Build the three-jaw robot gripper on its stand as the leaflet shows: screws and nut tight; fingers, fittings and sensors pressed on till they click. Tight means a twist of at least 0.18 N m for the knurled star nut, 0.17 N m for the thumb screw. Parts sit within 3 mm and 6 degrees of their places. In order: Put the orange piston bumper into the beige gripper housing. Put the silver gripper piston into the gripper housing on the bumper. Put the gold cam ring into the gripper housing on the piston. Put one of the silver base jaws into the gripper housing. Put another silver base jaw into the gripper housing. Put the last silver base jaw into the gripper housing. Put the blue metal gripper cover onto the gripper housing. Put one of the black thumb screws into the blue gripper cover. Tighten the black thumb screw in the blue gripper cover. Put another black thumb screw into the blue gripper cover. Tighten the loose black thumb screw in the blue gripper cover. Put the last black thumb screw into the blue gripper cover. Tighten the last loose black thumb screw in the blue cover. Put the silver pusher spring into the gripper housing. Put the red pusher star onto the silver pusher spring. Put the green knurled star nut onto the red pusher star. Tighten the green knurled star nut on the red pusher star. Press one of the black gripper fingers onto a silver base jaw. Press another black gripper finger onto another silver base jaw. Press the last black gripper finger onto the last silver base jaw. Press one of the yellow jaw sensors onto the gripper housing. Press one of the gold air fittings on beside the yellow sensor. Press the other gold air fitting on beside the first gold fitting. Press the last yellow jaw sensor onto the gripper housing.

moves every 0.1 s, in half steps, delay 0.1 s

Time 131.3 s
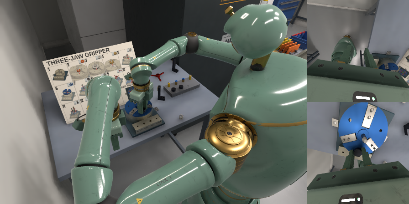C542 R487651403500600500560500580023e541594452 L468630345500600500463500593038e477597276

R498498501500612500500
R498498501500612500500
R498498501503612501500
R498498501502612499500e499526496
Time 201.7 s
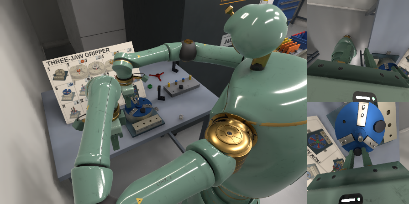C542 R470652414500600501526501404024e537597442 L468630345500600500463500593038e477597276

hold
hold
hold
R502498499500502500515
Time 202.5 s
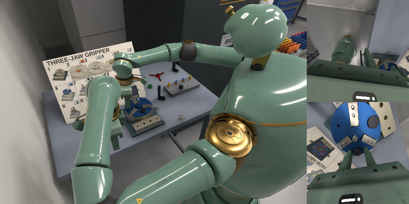C542 R470652414500600501512500401036e537598442 L468630345500600500463500593038e477597276

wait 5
R502470499
R505440502
R522420515
R547418532
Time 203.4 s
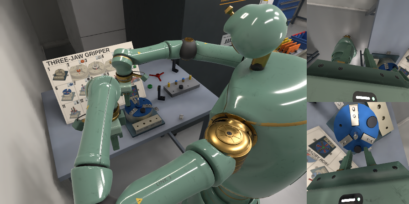C542 R470646414500600501512501401036e537594442 L467630345500600500463500593038e477597276

R574442553
R591472566
R599494571499492498500e569510607
R601502571499478496500e577512598
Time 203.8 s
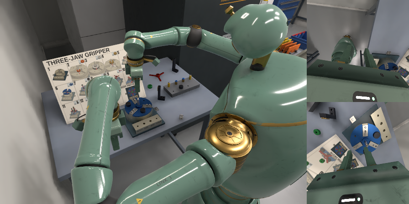C542 R483634424499600501512501401036e546587460 L468630345500600500463500593038e477597276

R592510563499450496500
R581510556499424498500
R573512551501410497500
R572514549501408497500
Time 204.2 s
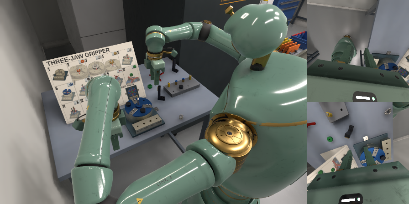C542 R502635437499600500544500410036e562589478 L468630345500600500463500593038e477597276

R572516549499408498500
R570516549499406498500
R570518549501406497500
R570520548501408497500
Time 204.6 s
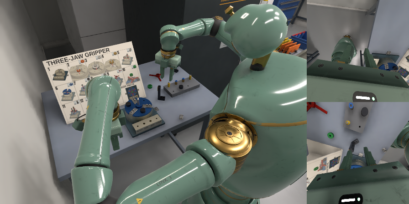C542 R517638448499600500591501458036e578587488 L468630345500600500463500593038e477597276

R567524546499410498500
R564532543499410498500
R556542538500416500500
R545550531500426500500
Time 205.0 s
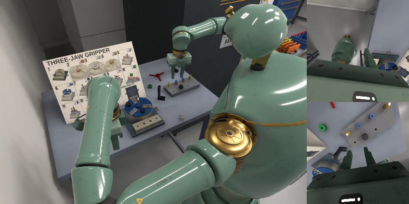C542 R531644458500600500597500525036e595588493 L468630345500600500463500593038e477597276

R526550519499452498500
R511542507499476498500
R503524501
hold
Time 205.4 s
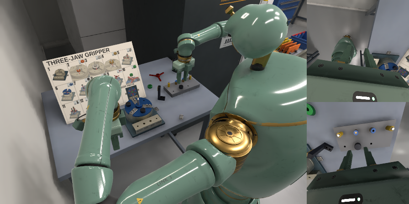C542 R538654462500600499581500559036e602592495 L468630345500600500463500593038e477597276

hold
hold
R499510498
R497520499501500502500
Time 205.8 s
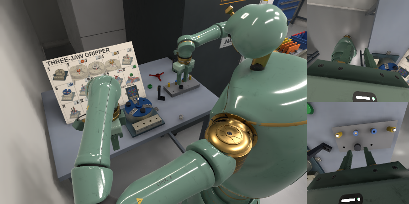C542 R538655462500600500580500559036e602592495 L468630345500600500463500593038e477597276

R498526501
R500528500
R502524499
R502518499
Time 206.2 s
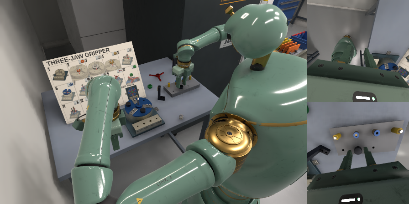C542 R537661462500600500580500559036e601595495 L468630345500600500463500593038e477597276

R500510500
hold
hold
hold
R502498499500500500464
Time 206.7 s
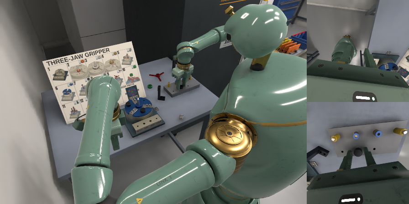C542 R537663462500600500580500559036e601596495 L468630345500600500463500593038e477597276

hold
hold
hold
R500496500
R500488500
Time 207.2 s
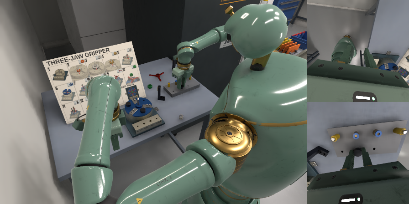C542 R538663462500600500580500560023e601596495 L468630345500600500463500593038e477597276

R500480500
R502470499
R502462499
R502456499
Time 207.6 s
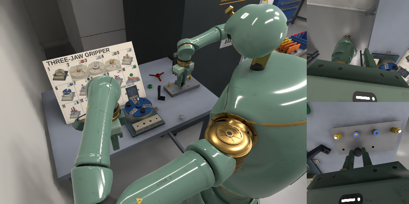C542 R538658462500600500580500559023e602595495 L468630345500600500463500593038e477597276

R502464499
hold
hold
R500500500
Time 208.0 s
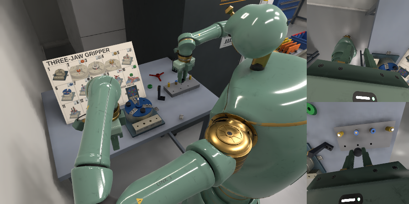C542 R538653462500600500580500559023e602591495 L468630345500600500463500593038e477597276

hold
R491488493502486499500
R476468481502462499500e468470492
R465458472500438500500e457458487
R463460468500420500500e454462484
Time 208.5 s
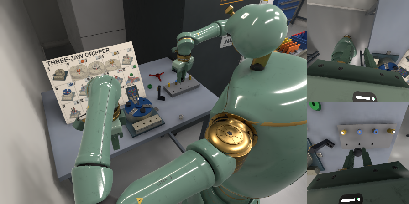C542 R535650461500600501572500569023e599589494 L468630345500600500463500593038e477597276

R464464470500408500500
R462468469500404500500
R459472468498404501500
R459474468498406501500
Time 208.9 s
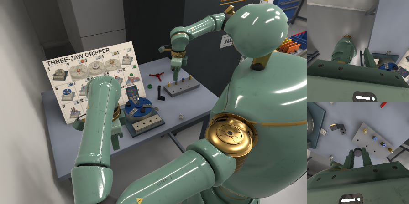C542 R527642454500600501516499599023e589581491 L468630345500600500463500593038e477597276

R459478468500406500500
R458480466500404500500
R458482464500404500500
R456484465498404501500
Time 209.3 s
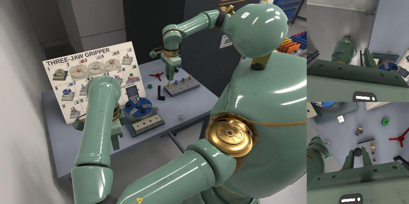C542 R518637447500600501448500585023e579576485 L468630345500600500463500593038e477597276

R456486467498404501500
R456488467500404500500
R456490465500404500500
R455494463498404501500
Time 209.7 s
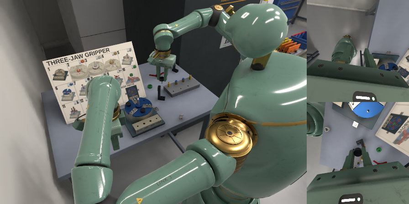C542 R508634440500600500405500531023e569572478 L468630345500600500463500593038e477597276

R455498463498404501500
R456502465498404501500
R456506465501406502500
R456512465501406502500
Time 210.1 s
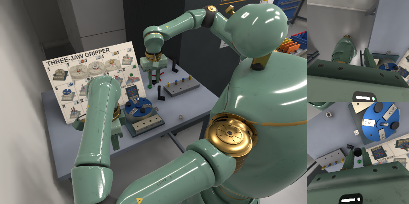C542 R498634432501600500408501461023e560571470 L468630345500600500463500593038e477597276

R459522468500406500500
R465538472500408500500
R476546479498428501500
R488548489498458501500
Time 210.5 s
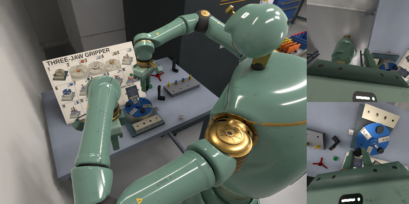C542 R489639425501600500454501411023e551574461 L468630345500600500463500593038e477597276

R497534499501480502500
R500516500
R502502499
hold
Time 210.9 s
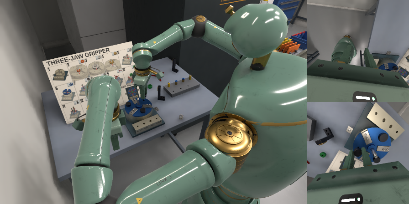C542 R488647424500600500473500404023e549578460 L468630345500600500463500593038e477597276

hold
R500500500
R500502500
R500506500
R500508500
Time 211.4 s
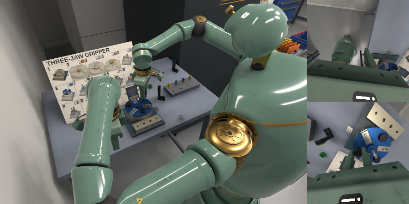C542 R488647424500600500473500404023e549578460 L468630345500600500463500593038e477597276

R500508500
R502506499
R502504499
hold
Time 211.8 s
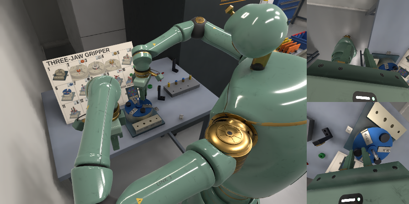C542 R487649424500600500473500404023e548579460 L468630345500600500463500593038e477597276

R500498500
hold
hold
R502504499
R502508499
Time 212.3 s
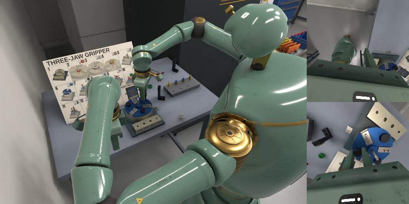C542 R487649424500600500473500404023e548580460 L468630345500600500463500593038e477597276

R502510499
R500508500
hold
hold
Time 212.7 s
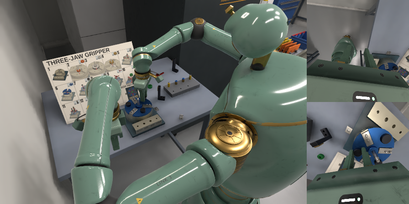C542 R487651424500600500473500404023e548581461 L468630345500600500463500593038e477597276

hold
R502502499500546500500
R502502499500592500500
R502502499500612500500
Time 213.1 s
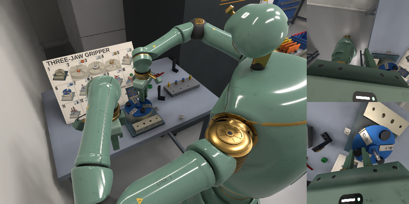C542 R487651424500600500452500412023e548581461 L468630345500600500463500593038e477597276

R502500499500614500500
R500500500500614500500
R500500500500614500500
R500500500501612502500
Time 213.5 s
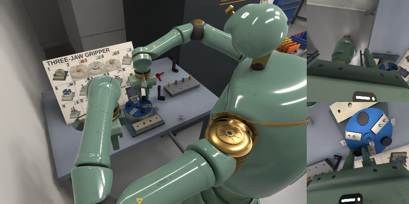C542 R487651424500600500403500477023e548582461 L468630345500600500463500593038e477597276

R502500499501612502500
R502500499500612500500
R502500499500612500500
R502500499502612499500e499518504
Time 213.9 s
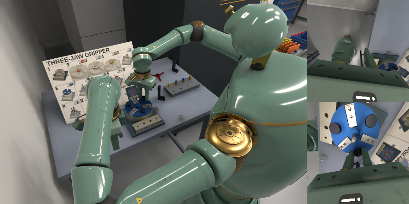C542 R487651424500600500417500556023e548584462 L468630345500600500463500593038e477597276

R502500499502612499500
R502500499501614502500
R502500499501612502500
R502500499500612500500
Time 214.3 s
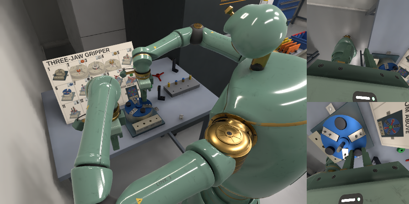C542 R487651424500600500486500599023e548587463 L468630345500600500463500593038e477597276

R502500499500612500500
R502498499502612499500
R502498499500612500500
R501498497500612500500
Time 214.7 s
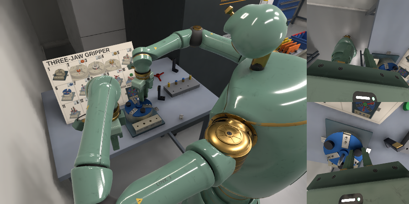C542 R487651424500600500563500578023e548590463 L468630345500600500463500593038e477597276

R501498497500612500500
R501498497500612500500
R499498498500612500500e497524499
R499498498500612500500
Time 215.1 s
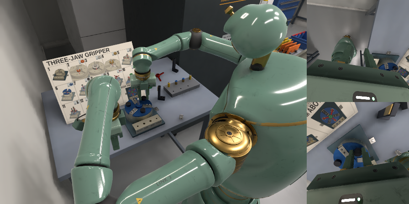C542 R488651424500600500600500506023e548593464 L468630345500600500463500593038e477597276

R499498498500612500500
R499498498501612502500
R499496498501612502500
R499496498501614502500
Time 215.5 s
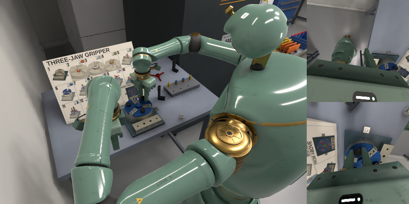C542 R488652424500600500572500430023e548598464 L468630345500600500463500593038e477597276

R499496498501606502500
R499496498501566502500
R499496498501524502500
hold
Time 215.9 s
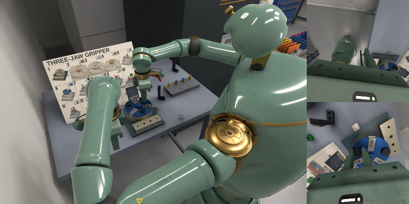C542 R488652424500600500519500402023e548602463 L468630345500600500463500593038e477597276

hold
R499498498500452500515
R499498498500406500508
R499498498500388500500
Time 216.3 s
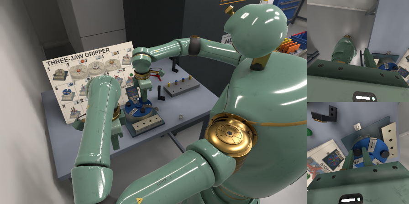C542 R488652424501600500540500408038e548602463 L468630345500600500463500593038e477597276

R502498499500388500500
R503498501500388500500
R501498502500386500500
R500498500500388500500
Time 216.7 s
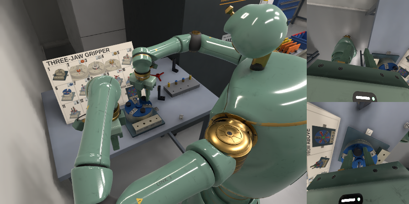C542 R488651424500600500595500468031e548596464 L468630345500600500463500593038e477597276

R502500499500388500500
R502500499500388500500e500488500
R500498500500386500500
R500498500499386498500
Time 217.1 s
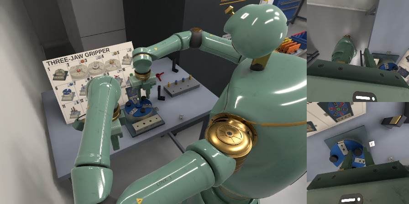C542 R488652424500600500587500549031e548592464 L468630345500600500463500593038e477597276

R502498499499388498500
R502498499500388500500
R502500499500388500500
R500498500498388501500
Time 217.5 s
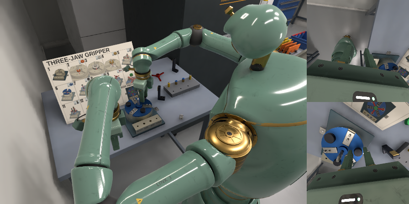C542 R487651424500600501522499598031e548589463 L468630345500600500463500593038e477597276

R500498500497390499500
R503498501500388500500
R502500499500388500500
R502500499500388500500
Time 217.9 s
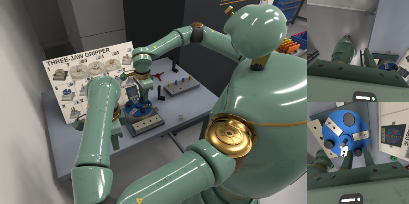C542 R487651424500600500443500582031e548586462 L468630345500600500463500593038e477597276

R500498500500388500500
R501498502500388500500
R503498501499388498500
R502500499499386498500
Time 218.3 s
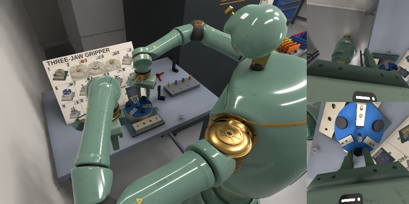C542 R488651424500600500401500513031e548583462 L468630345500600500463500593038e477597276

R500498500500386500500
R500498500500388500500
R502498499499388498500
R502500499499388498500
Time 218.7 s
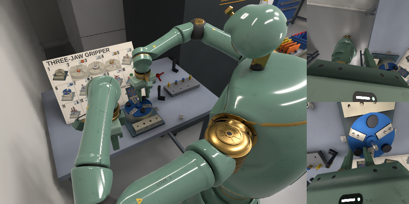C542 R487651424500600500424500435031e548581461 L468630345500600500463500593038e477597276

R500500500500396500500
R500498500500434500500
R502498499500474500500
hold
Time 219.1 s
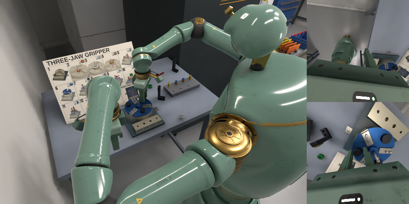C542 R487651424500600500474500403031e548580460 L468630345500600500463500593038e477597276

hold
R500498500500502500469
hold
hold
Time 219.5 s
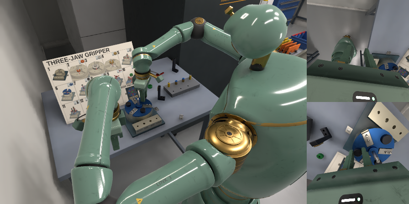C542 R487651424500600500474500403024e548580460 L468630345500600500463500593038e477597276

hold
R500500500500508500500
R500500500500546500500
R500500500500586500500
R500500500500606500500e499514504
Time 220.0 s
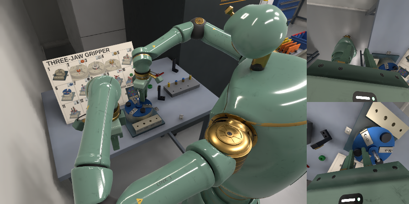C542 R487651424500600500461500408024e548580460 L468630345500600500463500593038e477597276

R500500500501612502500
R500500500501614502500
R500500500500612500500
R500500500501612502500
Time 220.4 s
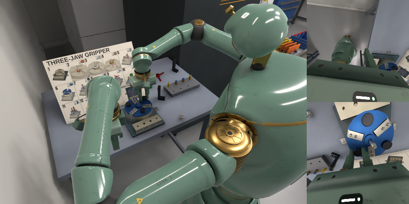C542 R487651424500600500407500464024e548582461 L468630345500600500463500593038e477597276

R502500499501610502500
R502500499500612500500
R502498499500612500500
R502498499501612502500
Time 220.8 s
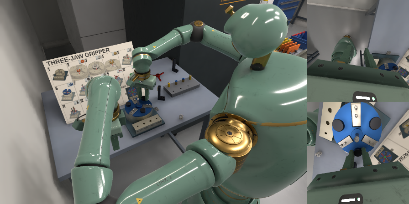C542 R487651424500600500410500544024e548584462 L468630345500600500463500593038e477597276

R502498499503612501500
R502498499502612499500
R502498499502612499500
R502498499501610502500e500520506
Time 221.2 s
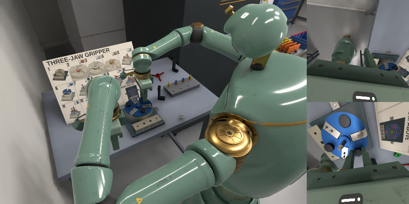C542 R487651424500600500473500596024e548586462 L468630345500600500463500593038e477597276

R502498499501610502500
R502498499500612500500
R502498499500612500500
R502498499500612500500
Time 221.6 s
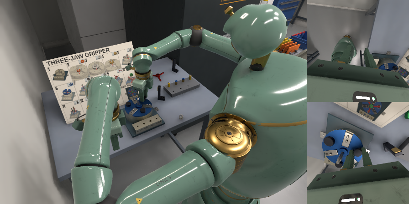C542 R487652424500600500552500586024e548590464 L467630345500600500463500593038e477597276

R501498497500612500500
R501498497500612500500
R501498497500612500500
R499498498500612500500
